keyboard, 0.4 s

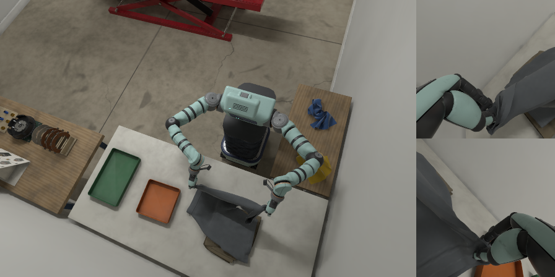R -228 1411 240, -6 99 -16, -38 -17 -91, 0, tips 13 32 105, 18 43 105, 3 41 105. L 181 1317 86, -7 98 -16, 37 17 91, 0, tips 15 -29 105, 18 -42 106, 3 -38 105. Base. Camera 1580, -9 93 36, 99 10 0

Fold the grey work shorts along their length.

R> a9 f8 s24 L> a10 f13 s27 k1
